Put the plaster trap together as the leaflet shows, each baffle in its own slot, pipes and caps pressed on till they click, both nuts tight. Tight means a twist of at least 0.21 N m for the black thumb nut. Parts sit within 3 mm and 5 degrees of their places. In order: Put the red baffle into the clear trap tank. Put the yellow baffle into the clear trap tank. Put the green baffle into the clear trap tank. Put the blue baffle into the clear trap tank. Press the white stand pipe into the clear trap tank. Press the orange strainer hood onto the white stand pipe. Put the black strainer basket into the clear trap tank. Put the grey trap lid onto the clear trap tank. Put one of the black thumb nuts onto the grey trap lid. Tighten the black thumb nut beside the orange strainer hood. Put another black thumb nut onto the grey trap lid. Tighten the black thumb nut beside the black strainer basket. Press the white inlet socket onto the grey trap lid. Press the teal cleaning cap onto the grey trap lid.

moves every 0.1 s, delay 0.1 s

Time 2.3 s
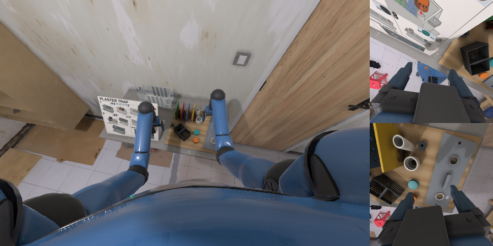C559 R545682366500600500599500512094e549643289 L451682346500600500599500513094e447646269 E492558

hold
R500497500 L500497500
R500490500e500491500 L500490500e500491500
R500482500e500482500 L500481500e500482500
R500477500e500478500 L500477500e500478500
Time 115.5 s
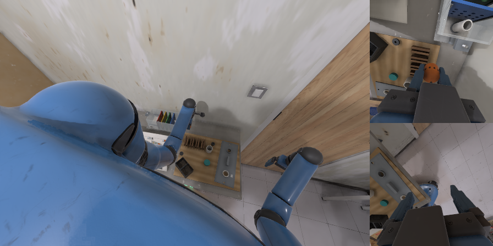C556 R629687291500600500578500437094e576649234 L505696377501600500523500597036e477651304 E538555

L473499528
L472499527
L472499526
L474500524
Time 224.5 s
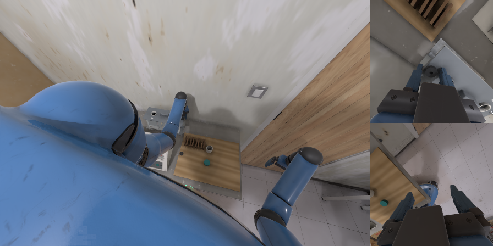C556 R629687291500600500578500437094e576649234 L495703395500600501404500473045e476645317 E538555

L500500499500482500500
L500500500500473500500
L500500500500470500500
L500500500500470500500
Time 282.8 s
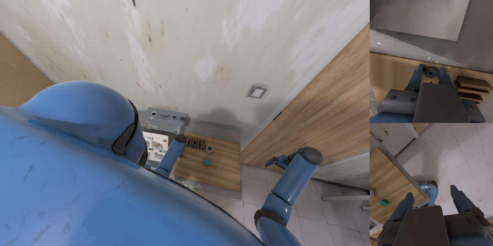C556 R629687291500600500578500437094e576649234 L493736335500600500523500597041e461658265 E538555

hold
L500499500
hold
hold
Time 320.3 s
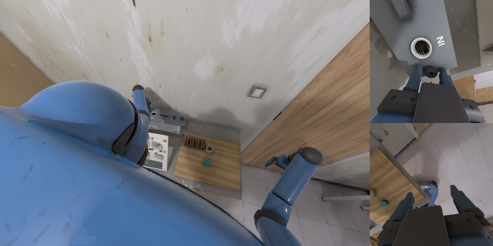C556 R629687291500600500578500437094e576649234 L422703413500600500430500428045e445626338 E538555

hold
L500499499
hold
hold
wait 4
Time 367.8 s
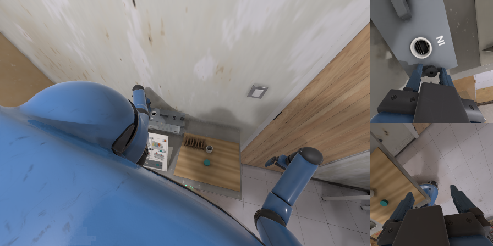C556 R629687291500600500578500437094e576649234 L422703413500600499430499429045e444624339 E538555

hold
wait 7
L500500500500493500500
L500500500500481500500
L500499500500473500500
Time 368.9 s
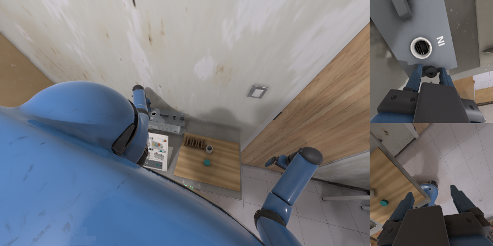C556 R629687291500600500578500437094e576649234 L422703413500600499433499426045e444624339 E538555

L500499499500470500500
L500500499500470500500
L501500500500470500500
L500499500500470500500
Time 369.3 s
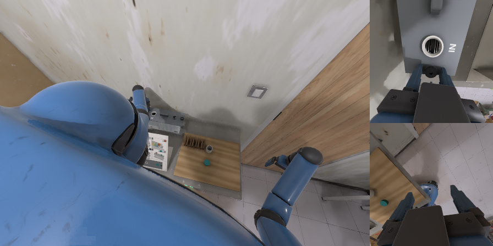C556 R629687291500600500578500437094e576649234 L422703413501600499471499404045e444625339 E538555

L500499500499470500500
L500500500499470500500
L500500500500470501500
L500500499500470501500
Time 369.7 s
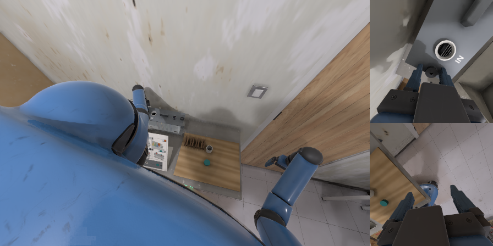C556 R629687291500600500578500437094e576649234 L422703413501600499518498402045e444624340 E538555

L500499499500471500500
L500499500500471500500
L500500500500470500500
L500500500500470500500
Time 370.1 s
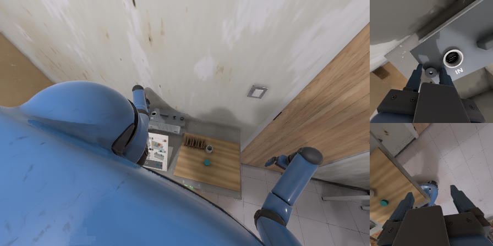C556 R629687291500600500578500437094e576649234 L422703413501600499560499420045e444625339 E538555

L500500500500470500500
L500499500500470500500
L500499500500470500500
L500500500499470500500
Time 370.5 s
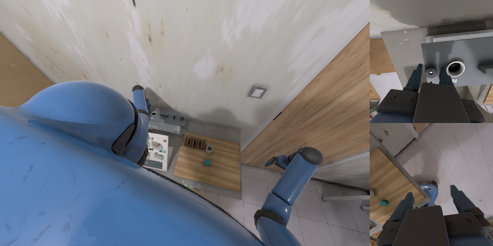C556 R629687291500600500578500437094e576649234 L422703413501600499592499461045e444625338 E538555

L500500500499470500500
L500499500500471500500
L500500499500471500500
L499500500500470500500
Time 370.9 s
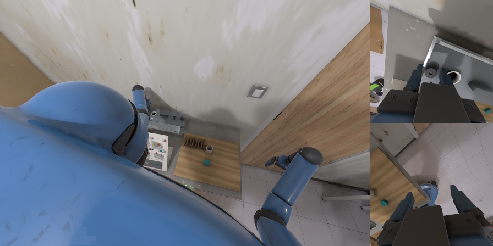C556 R629687291500600500578500437094e576649234 L422703413501600499600499500045e444625339 E538555

L499499500500470500500
L500499500500470500500
L500500500500470500500
L500500500500470500500
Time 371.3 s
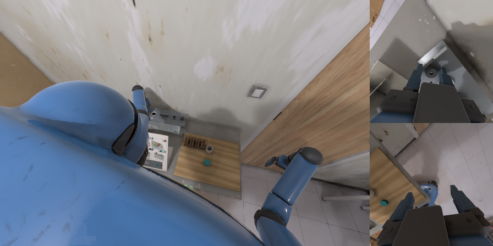C556 R629687291500600500578500437094e576649234 L422703413502600500589499545045e444625338 E538555

L500500499500477500500
L501499499500490500500
hold
L500500500
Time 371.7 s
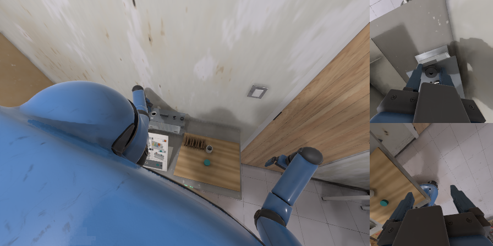C556 R629687291500600500578500437094e576649234 L422703412502600500570499571045e444626338 E538555

hold
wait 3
L500499500500500500496
hold
hold
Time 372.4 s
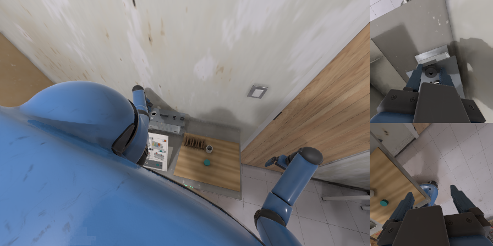C556 R629687291500600500578500437094e576649234 L422703413502600500570499571045e444626338 E538555

hold
L500500500500500500496
hold
L500500500500500500496
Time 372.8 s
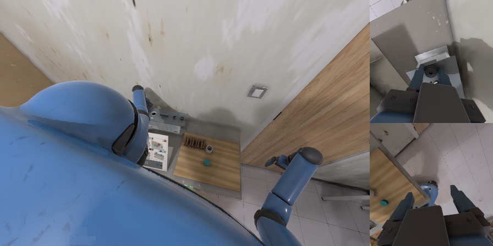C556 R629687291500600500578500437094e576649234 L422703413502600500570499571037e444626338 E538555

hold
L500499499500500500496
hold
L500499500500500500496
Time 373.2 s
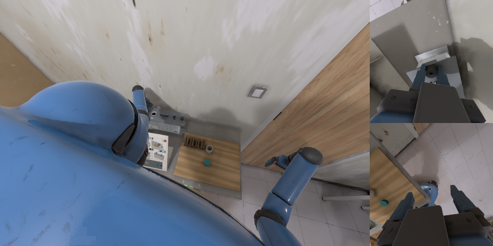C556 R629687291500600500578500437094e576649234 L422703413502600500570499571029e444626338 E538555

hold
L500499500500500500496
L500499500500500500505
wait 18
L500499500500509500500
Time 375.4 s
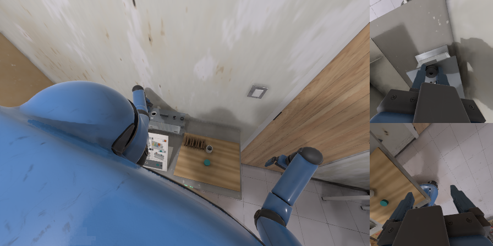C556 R629687291500600500578500437094e576649234 L422703413502600500570499571028e444626338 E538555

L500499500500524500500
L500499500500535500500
L500499500500538500500
L500499500501539500500
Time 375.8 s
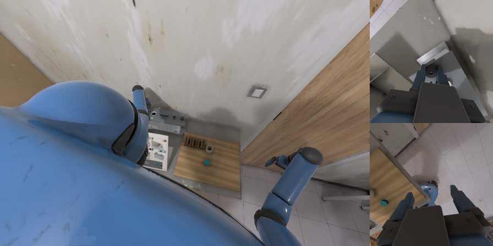C556 R629687291500600500578500437094e576649234 L422703413501600499592499538028e444625339 E538555

L500499500501539500500
L500499500500538500500
L500499500500538499500
L500499500500539499500
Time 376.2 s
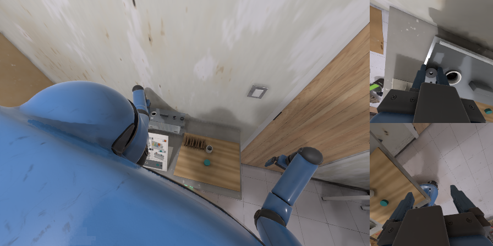C556 R629687291500600500578500437094e576649234 L422703413501600499599499487028e444625339 E538555

L500500500501539500500
L500500500501539500500
L500500500500538500500
L500499500500538500500
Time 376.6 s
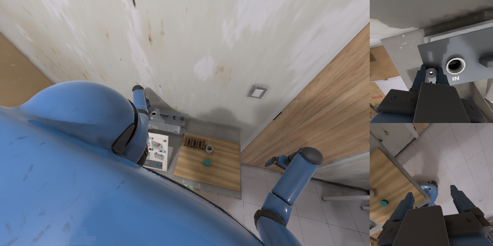C556 R629687291500600500578500437094e576649234 L422703413501600499569499428028e444625339 E538555

L500499500500539499500
L500499500500539499500
L500499500500539500500
L500499499500539500500
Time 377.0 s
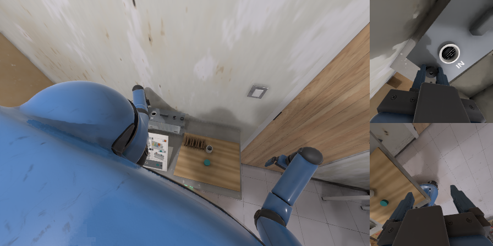C556 R629687291500600500578500437094e576649234 L422703413501600498524498403028e444624339 E538555

L500499499501538499500
L500499499501538499500
L500499499500539500500
L501500499500539500500
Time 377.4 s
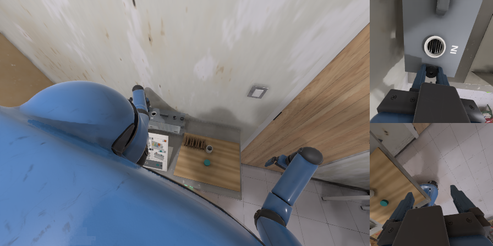C556 R629687291500600500578500437094e576649234 L422703413501600499459499409028e444625339 E538555

L501500499500530500505
L501500499500514500500
L500500499500504500500
hold
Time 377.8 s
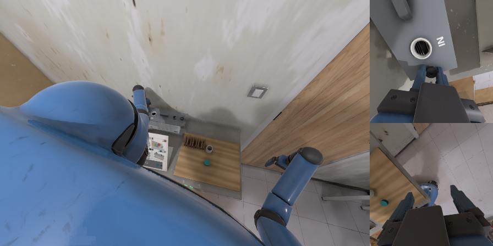C556 R629687291500600500578500437094e576649234 L422703413500600499431499428028e444625339 E538555

hold
hold
hold
L500500500500500500517
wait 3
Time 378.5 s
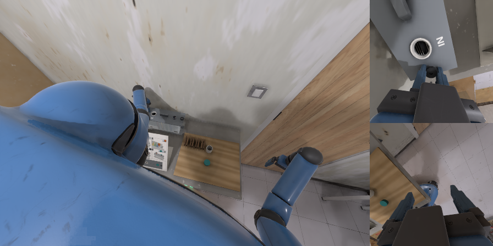C556 R629687291500600500578500437094e576649234 L422703413500600499431499428027e444625339 E538555

hold
L500499500
hold
hold
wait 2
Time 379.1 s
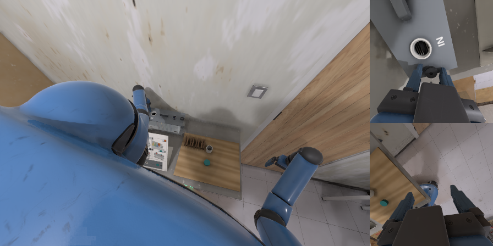C556 R629687291500600500578500437094e576649234 L422703413500600499430499428044e444625339 E538555

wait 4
L500500500500493500500
L500500500500481500500
L500499499500473500500
L499499499500470500500
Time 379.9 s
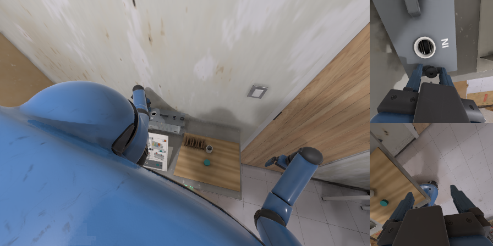C556 R629687291500600500578500437094e576649234 L422703413500600499445499416044e444625339 E538555

L499500500500470500500
L500500500500470500500
L500500500499470500500
L500500500499470500500
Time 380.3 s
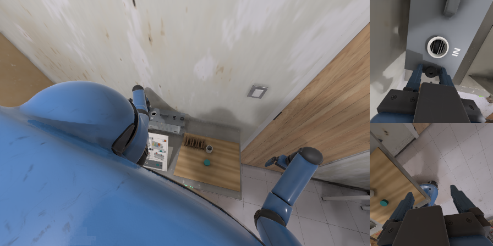C556 R629687291500600500578500437094e576649234 L422703413501600499489499401044e444625339 E538555

L500499500500470501500
L500500500500477500500
L500500500500490500500
L500499500500498500500
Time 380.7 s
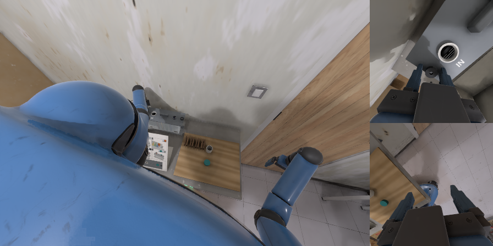C556 R629687291500600500578500437094e576649234 L422703413501600499527499404044e444625339 E538555

hold
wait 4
L500500500500500500460
L500500500500500500460
L500500499500500500460
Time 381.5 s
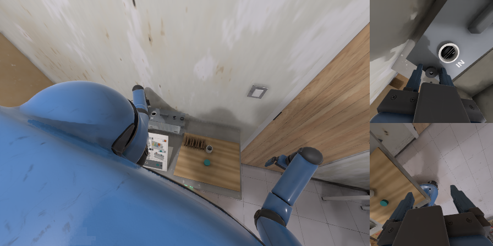C556 R629687291500600500578500437094e576649234 L422703413501600499527498404044e444624339 E538555

hold
L500499500500500500467
hold
hold
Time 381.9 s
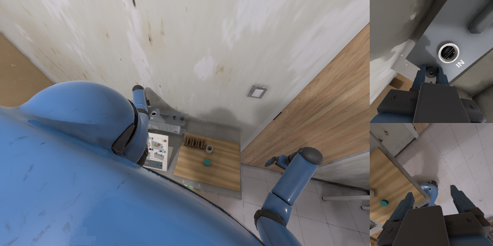C556 R629687291500600500578500437094e576649234 L422703413501600499527498404028e444625339 E538555

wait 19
L500499500500502500500
L500499500500507500500
L499499500500510500500
L499499499500511500500
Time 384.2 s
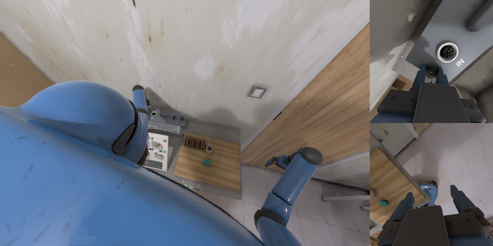C556 R629687291500600500578500437094e576649234 L422703413501600499519498402028e444624339 E538555

L500499499500511500500
L500499499500510500500
L500500499500510500500
L500500499500512500500
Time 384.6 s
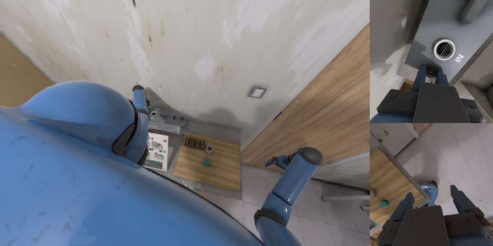C556 R629687291500600500578500437094e576649234 L422703413500600499504499400027e444625339 E538555

L500499499500499500500
hold
hold
hold
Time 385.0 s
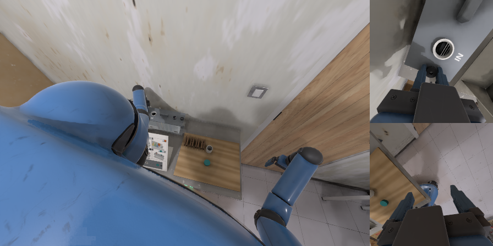C556 R629687291500600500578500437094e576649234 L422703413500600499504499400027e444625339 E538555

hold
L500499499500499500518
hold
hold
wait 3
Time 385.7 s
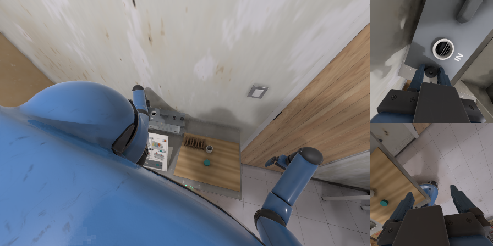C556 R629687291500600500578500437094e576649234 L422703413500600499504499400042e444625339 E538555

hold
hold
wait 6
L500499500
L500498500
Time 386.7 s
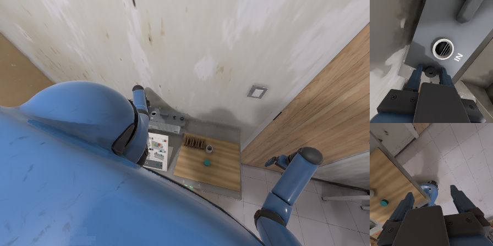C556 R629687291500600500578500437094e576649234 L422703413500600499505499400045e444625339 E538555

L500494500
L501489499500500500504
L502485499500502500500
L503483499500505500514
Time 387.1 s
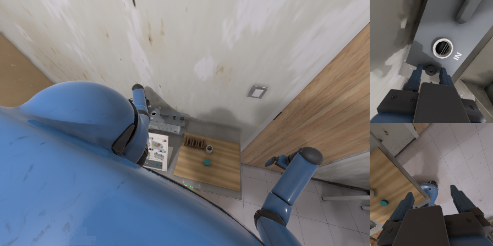C556 R629687291500600500578500437094e576649234 L422700413500600499505499400045e445626338 E538555

L504481498500508500500
L506481498500510500518
L506484499500510500500
L505487499501508500500
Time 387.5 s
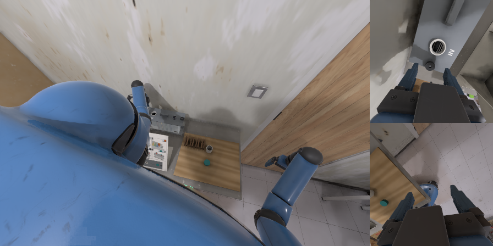C556 R629687291500600500578500437094e576649234 L424692412500600499493499400067e446629336 E538555

L503491499501505500500
L502496499
L501499500499501500500
L500500500499500500504
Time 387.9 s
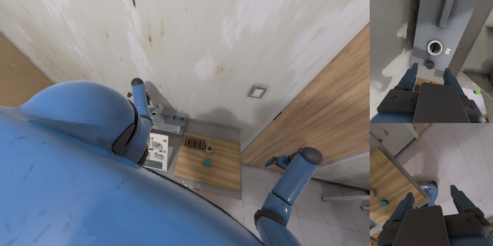C556 R629687291500600500578500437094e576649234 L425688412500600500485500401067e447631334 E538555

L500499500500500500500
hold
L500500499500500500497
hold
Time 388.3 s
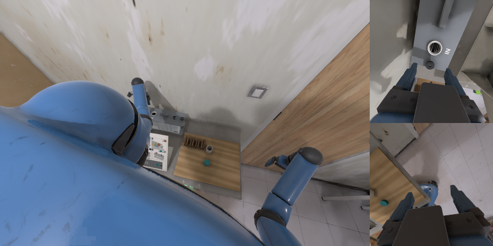C556 R629687291500600500578500437094e576649234 L426688412500600500485500401071e447630335 E538555

hold
hold
hold
L503500499
L509500496
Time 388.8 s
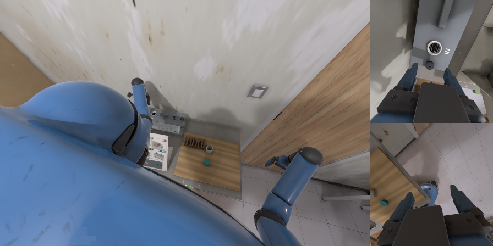C556 R629687291500600500578500437094e576649234 L426688412500600500485500401068e447630335 E538555

L516500493500501500500
L526501488
L536502484500501500500
L542502482500502500500
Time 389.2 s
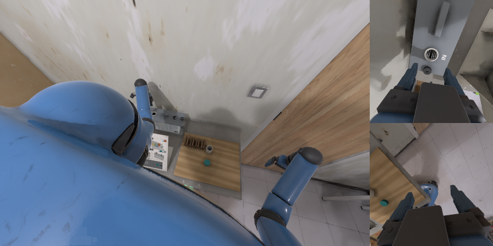C556 R629687291500600500578500437094e576649234 L435689408500600500484500401068e453637328 E538555

L544501481500502500500
L545501480
L545502481500502499500
L544502481
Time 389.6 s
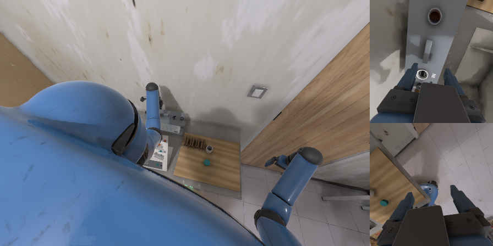C556 R629687291500600500578500437094e576649234 L452689400499600500482500402068e460643321 E538555

L544502481499502500500
L544502481499502500500
L545502481
L544503480500501499500
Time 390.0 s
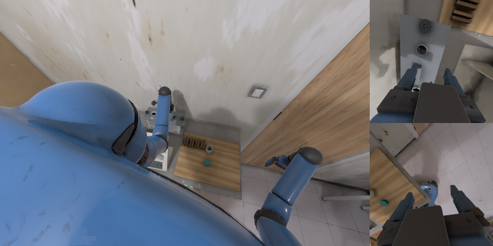C556 R629687291500600500578500437094e576649234 L472690392499600500478500402068e467648313 E538555

L543503479500502499500
L541505478
L539507477500501500500
L537509477
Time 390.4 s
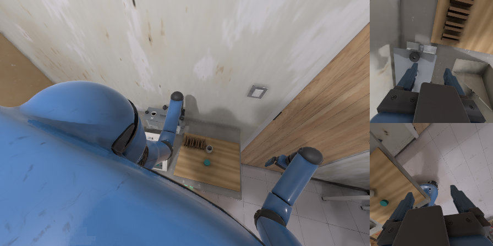C556 R629687291500600500578500437094e576649234 L491692382500600500477500403068e473651306 E538555

L535512476
L534513475
L534513475
L534512475
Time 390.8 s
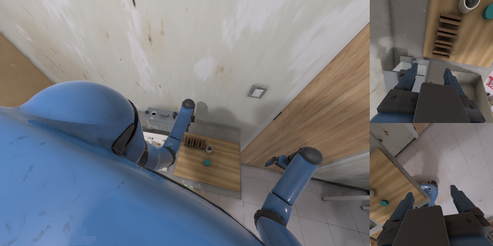C556 R629687291500600500578500437094e576649234 L507697371499600500476500403068e476653299 E538555

L534512475
L534512475
L533512474
L533512475
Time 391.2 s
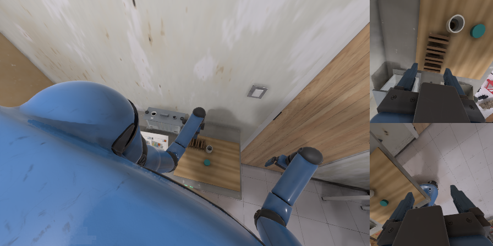C556 R629687291500600500578500437094e576649234 L523703360499600500476500403068e479654293 E538555

L533513475
L532513476
L529512478
L525512482
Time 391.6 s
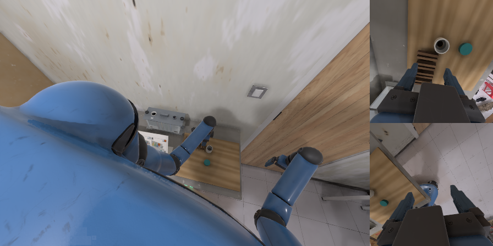C556 R629687291500600500578500437094e576649234 L537709349499600500476500403068e482654290 E538555

L520513486
L513513490
L507512494
L503511498
